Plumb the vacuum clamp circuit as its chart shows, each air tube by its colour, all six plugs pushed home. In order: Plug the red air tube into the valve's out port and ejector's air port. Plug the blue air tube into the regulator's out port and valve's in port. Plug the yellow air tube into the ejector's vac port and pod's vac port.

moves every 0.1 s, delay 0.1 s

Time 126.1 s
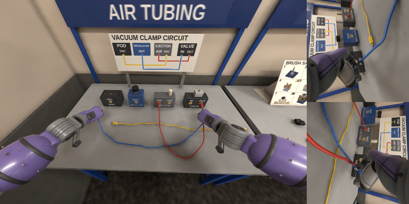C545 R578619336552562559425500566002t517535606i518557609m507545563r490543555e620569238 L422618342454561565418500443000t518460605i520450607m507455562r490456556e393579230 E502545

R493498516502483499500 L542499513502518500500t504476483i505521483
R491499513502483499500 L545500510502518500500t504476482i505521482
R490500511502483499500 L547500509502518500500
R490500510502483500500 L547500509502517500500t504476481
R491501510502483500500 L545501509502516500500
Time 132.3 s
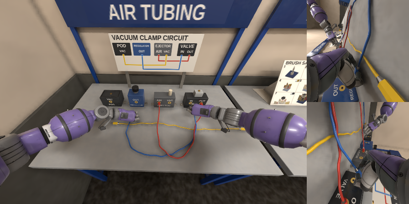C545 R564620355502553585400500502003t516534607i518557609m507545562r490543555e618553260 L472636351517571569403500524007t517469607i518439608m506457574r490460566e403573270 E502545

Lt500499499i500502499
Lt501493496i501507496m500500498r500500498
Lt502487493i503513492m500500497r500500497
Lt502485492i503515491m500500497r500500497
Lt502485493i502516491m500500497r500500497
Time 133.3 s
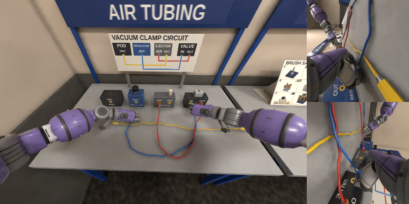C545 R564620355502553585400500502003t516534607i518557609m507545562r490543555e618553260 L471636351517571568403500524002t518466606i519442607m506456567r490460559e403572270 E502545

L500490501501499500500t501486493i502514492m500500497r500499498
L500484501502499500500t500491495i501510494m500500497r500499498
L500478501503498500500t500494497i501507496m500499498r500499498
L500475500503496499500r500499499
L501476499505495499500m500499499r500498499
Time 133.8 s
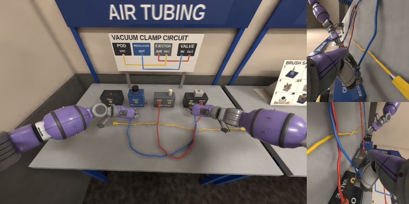C545 R565620355502553585400500502003t516534607i518557609m507545562r490543555e618553260 L471626352514568572402500520003t518466606i519442608m506456563r490458556e399567269 E502545

L503479499507494499500
L504484502508492499500
L506490504509492499500
L505496508508493498500
L503501511507494499500i501509496
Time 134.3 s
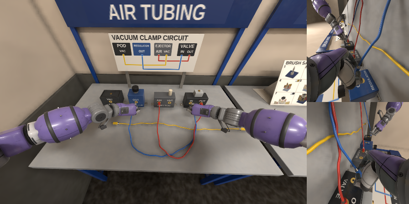C545 R564620355502553585400500502003t516534607i518557609m507545562r490543555e618553260 L473619353506558581400499508003t518466606i519442608m506455562r490456555e397566267 E502545

L502503512505496500500t500492496i501510495
L501503509502498500500t500490495i502512494
L500502506t500494497i502508496
hold
hold
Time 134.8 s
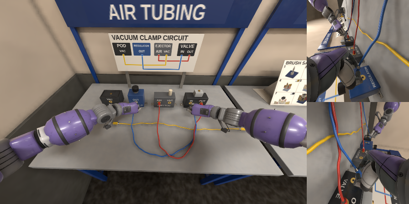C545 R564620355502553585400500502003t516534607i518557609m507545562r490543555e618553260 L474620358502553585400500503003t518466606i519442608m506455562r490456555e401573266 E502545

L500500500500499500500
hold
hold
R500502501496500500500 L500501501497500500500
R499504503491500500500 L500503502494501500500
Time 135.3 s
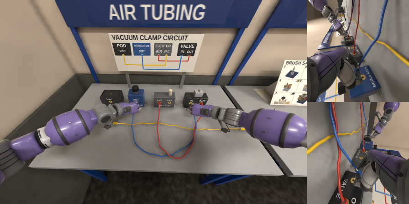C545 R564620355502555583400500502003t516534607i518557609m507545562r490543555e618552262 L474620358502554584400500502003t518466606i519442608m506455562r490456555e401573267 E502545

R499505505486499501500t501510495 L500505504490501501500
R500506505483499501500t501512494i502488493 L500506506487501501500
R502506507482500500500t501513493i503487492 L500506507485501500500t500493497i501508495
R502506507482500499500t502515492i503485491 L500506506485500500500t500491496i501510494
R502505507483500499500t502516491i503484490e474480529 L501506507488500501500t500493496i501509494
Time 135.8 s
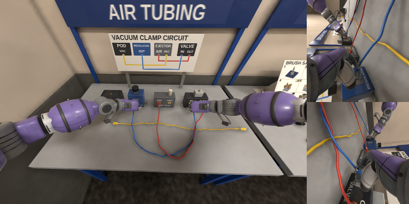C545 R565625357500577564400500501002t516534606i518557609m507545562r490543555e608536278 L474624361502572569400500504003t518466606i519442608m506455562r490456555e403564277 E502545

R501505508485500500500t503518490i504483488e476490523 L501505507491501501500t500494497i501508495
R500505507491500500500t502516492i502484490e483499516 L501503506495501500500
R500503506496500500500t502511495i502488493e492503507 L501502504
R500502503t501508496i501491495 L501500502
Rt502508496 L500500501
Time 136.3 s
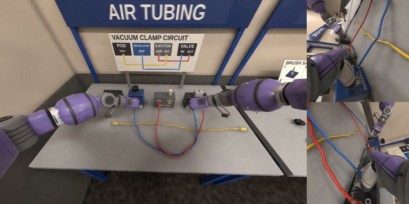C545 R565627360500586551400500501002t516534606i518557609m507545562r490543555e601535286 L474626363503578562400500505003t518466606i519442608m506455562r490456555e407565280 E502545

hold
hold
R500500500
R500500502500501500500 L500501501
R500501504500502500500 L499501502500501500500
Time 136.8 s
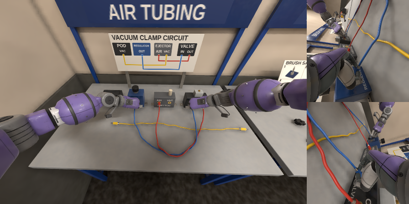C545 R565627360500586551400500501002t516534606i518557609m507545562r490543555e601535286 L474626363503578563400500505003t518466606i519442608m506455562r490456555e407565280 E502545

R500501505 L499501503
R500500505e500504500 L499501504
R500499504e501504499 L499501504
R501499504e500503499 L500500504
R500497504e499501500 L500499504
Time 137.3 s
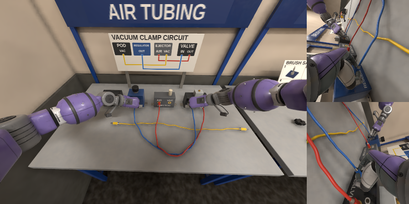C545 R565627363501586551400500503003t517534606i518557609m507545562r490543555e600536286 L474626365503578563400500506003t518466606i519442608m506455562r490456555e408565281 E502545

R500498503501500500500e501502498 L500500504
R500498502506500500500t501511495i503488493e509506492 L500499504502500500500
R501499502511501499500t501513493i503486491 L500500503505500500500t500492496i502510494
R499500500514500500500t500512494i499488493 L499500502509500500500t500490495i502512493
R497498500517499500500t501513493 L499499502513500499500t500488494i502513492e494502493
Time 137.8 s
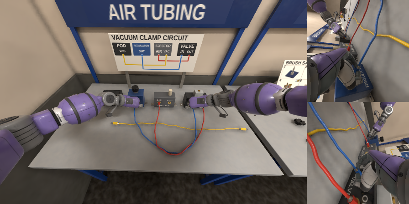C545 R565626364502578563400500503003t517534607i519557609m507545562r490543555e605541281 L474626367504573568400499506003t518466606i519442608m506455562r490456555e408567280 E502545

R499498501518500499500t501512494 L499499502514500499500t501486493i503515491
R501498501518500499500t501514492i503487491 L499498501514500500500t501484491i503516489
R501498501518500500500t500516491i503485490 L500499501514500500500i502517489
R502498502516500500500t500518490i504483489 L499498501513500499500
R502497502510500500500t500519488i504482487 L498497501508500499500t500483490
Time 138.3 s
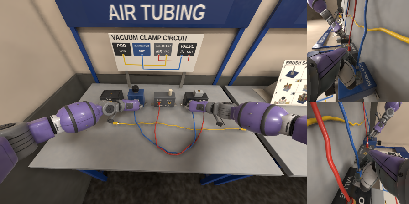C545 R565625365502557582400500503003t519533607i519557609m507545562r490543555e611554270 L474626367504556583400499506003t519467606i518442608m506455562r490456555e406569277 E502545

Rt500520488i503481487
R501497501502500500500i504481487
hold
hold
hold
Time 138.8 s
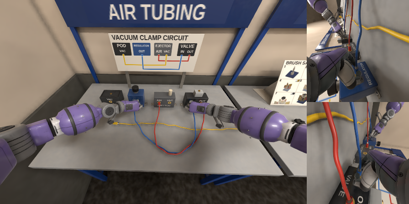C545 R565625365502551586400501502003t518534607i519558609m507545562r490543555e612560266 L474625367505552585400499506003t520466606i518442608m506455562r490456555e406569276 E502545

hold
L499499501
hold
hold
R501498502t500520487i504480486
R501499504i504480485
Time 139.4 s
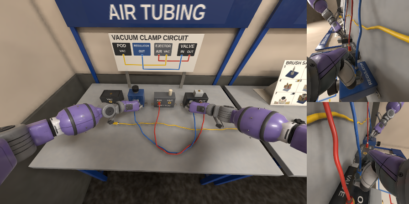C545 R565625365502551586400501502003t518534607i519558609m507545562r490543555e612560266 L474625368505552585400499506003t520466606i518443608m506455562r490456555e406569276 E502545

R501499506t500521486i504479485
R501499507
R501499507 Lt498484490i504517488
R501498507
R502498507
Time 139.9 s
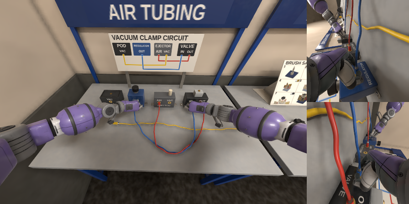C545 R565626366502551586400500502003t518534607i519558609m507545562r490543555e611560267 L474625368505552585400499506003t520466607i518443608m506455562r490456555e406570276 E502545

R502498508
R502498508
R502497508
R501497508
R501497508
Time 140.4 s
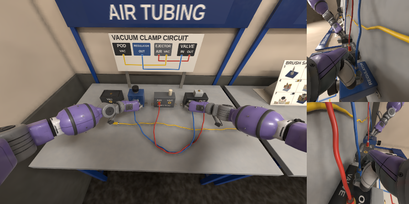C545 R565626368502551586400500502003t518534606i519558609m507545562r490543555e610560269 L474625368505552585400499506003t520466607i518442608m506455562r490456555e406570276 E502545

R501497508
hold
Rt499520488
Rt502520488
hold
Lt497482489i504519487
L499499504t498478485i505522483
L499499507
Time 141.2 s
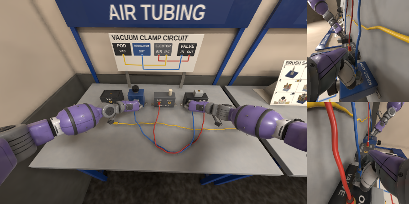C545 R565626368502551586400501502003t519534606i519558609m507545562r490543555e610560269 L474625368505552585400499506003t519466607i519442608m506455562r490456555e406570276 E502545

L500499509i505523482
L500499508
L499498508501499500500
L499498509
L499497510
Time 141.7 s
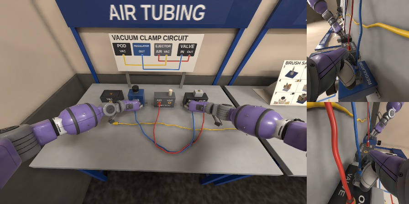C545 R565626368502551586400501502003t519534606i519558609m507545562r490543555e610560270 L474626370505552585400499506002t519466606i519442608m506455562r490456555e408571277 E502545

L499497510
hold
L499497509
L499497510
L499497510t502478485i505522484
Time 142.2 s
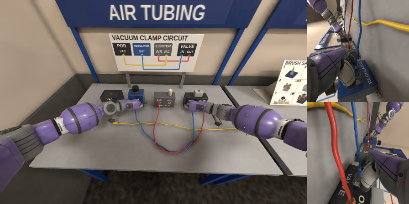C545 R565626369502551586400501502003t519534606i519558609m507545562r490543555e610560270 L474626371505553585400499506002t519466606i519442608m506455562r490456555e409572277 E502545

hold
hold
hold
R502497505 L498497505
R501497501 L498497501
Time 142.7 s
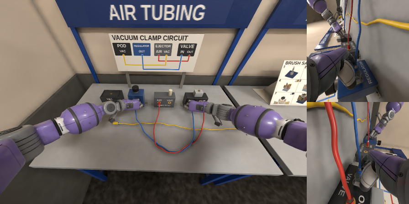C545 R565626368502551586400501502003t519534606i519558609m507545562r490543555e610560269 L474626371505552585400498507002t520465605i518442608m506455562r490456555e409572277 E502545

R501497498 L498497498
R501497496 L498498495
R501498496 L499498495
Lt501479486i506523481
hold
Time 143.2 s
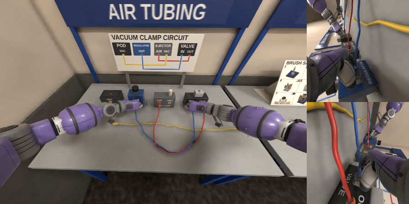C545 R565625367502551586400501502002t519534606i519558610m507545562r490543555e611560267 L474626369504552585400498506002t519465606i518442609m506455562r490456555e407570276 E502545

hold
R500499498500500500500 L500499498
hold
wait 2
R500499499500500500500 L500499499
hold
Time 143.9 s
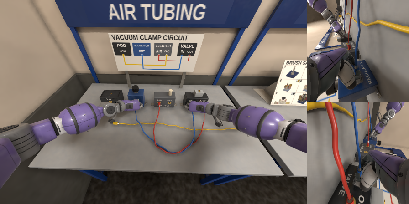C545 R565626367502551586400501502002t519534606i519558610m507545562r490543555e611560267 L474626369504552585400498506002t519465606i518442609m506455562r490456555e407570276 E502545

hold
hold
Rt500514492i503484489 Lt500485492i504518487
Rt500504498i501495497 Lt500495498i501506497
Rt500499500i500501500 Lt500501500i500499500
Rt500499500 Lt500501500
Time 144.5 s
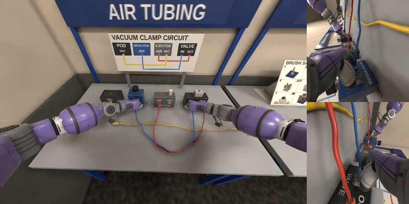C545 R565626367502551586400501502003t518534607i519558610m507545562r490543555e611560268 L474625370504552585400499506003t519466606i518442609m506455562r490456555e407570276 E502545

Rt501498500i500502500 Lt500501499i500498500
Rt501497500i500502499 Lt500502500i499498500
Rt500494501i499508499m500499502r500499502 Lt500506499i499493499m500501502r500501502
Rt498490500i498510499m500499506r500499505 Lt498511501i499490499m500501507r500501505
Rt498494499r500499505 Lt498508501i499493499m500501509r500501506
R500500500t499498499m500500506r500499505 Lt499502500m500501507r500501505
